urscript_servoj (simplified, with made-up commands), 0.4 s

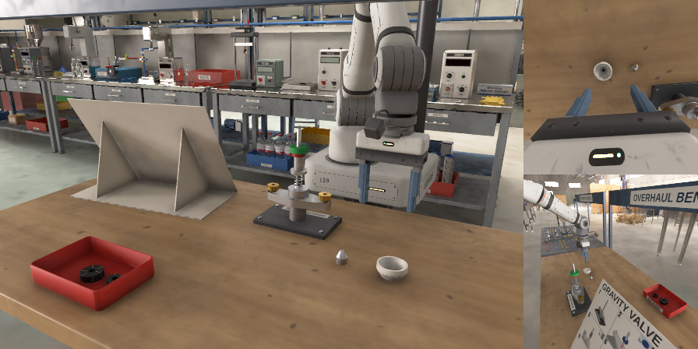R joints -26 31 93 0 56 25, 567 244 141, 0 0 -100, 1 -100 0, 72. Torso joints 505. Base. Camera 1275 421 420, -81 -50 -31, -52 85 -1
servoj([-0.4484, 0.5325, 1.6318, -0.0027, 0.9821, 0.4392])
rq_move(88)
set_torso([0.505])
set_base([0.000, 0.000, 0.0000])

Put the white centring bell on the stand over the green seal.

servoj([-0.4731, 0.6349, 1.6051, -0.0002, 0.9021, 0.4624])
set_base([0.000, 0.000, -0.0003])
